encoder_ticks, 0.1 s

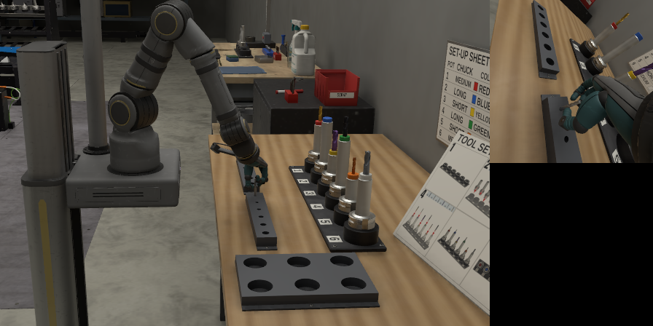R joints 34 20 17 137 81 27 -138, 387 4 49, 0 0 -100, 72 69 0, 10, tips 14 24 90, 15 55 91, 5 36 62. Torso joints 573. Base. Camera 211 -1543 616, 9 95 -30, 100 -9 2
2437,2280,2244,3612,2970,2355,475,10,14,24,90,15,55,91,5,36,62,573,0,0,2048

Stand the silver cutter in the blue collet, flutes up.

2437,2280,2244,3613,2970,2355,475,5,14,29,90,15,50,91,5,36,63,573,0,0,2048
